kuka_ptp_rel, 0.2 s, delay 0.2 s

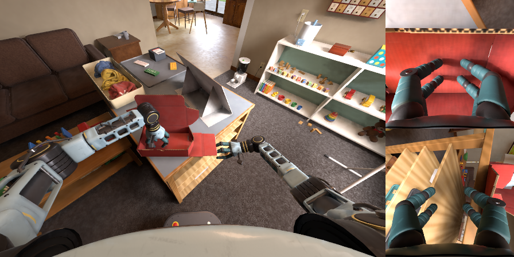R joints 19 32 -32 57 112 -73 -110, 451 -156 758, 5 91 -41, 1 41 91, 51, tips 19 -34 131, 19 34 131, -19 34 131, -19 -33 131. L joints 56 35 -73 90 63 -87 -41, 482 152 836, 1 1 -100, 5 100 1, 30, tips 18 27 130, 19 -20 129, -19 -20 129, -19 23 130. Torso joints 720. Base. Head -3 53. Camera 124 -5 1416, 61 -3 -79, -5 -100 0

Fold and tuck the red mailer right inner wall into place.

R: PTP_REL {A1 -1.05, A2 2.19, A3 0.48, A4 5.20, A5 -0.23, A6 0.79, A7 3.68}
R: GRIP(51.3)
L: PTP_REL {A1 -0.10, A2 -0.11, A3 -0.07, A4 -0.31, A5 -0.07, A6 0.21, A7 -0.15}
L: GRIP(37.8)
